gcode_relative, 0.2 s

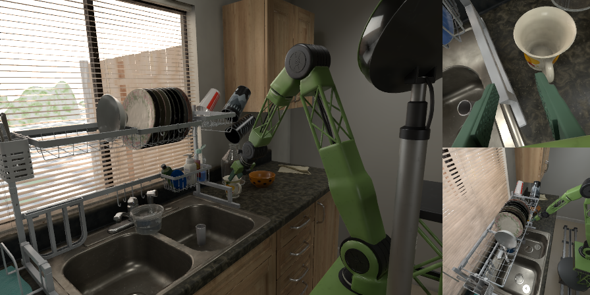R 750 -148 1053, 66 -14 -74, -21 -98 0, 49. Base. Camera -154 959 1507, 65 -73 -20, -75 -66 -3

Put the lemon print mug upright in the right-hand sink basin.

G91 G1 X0.1 Y0.0 Z-0.4
M100 (base) -0.2 -40.6 -0.1
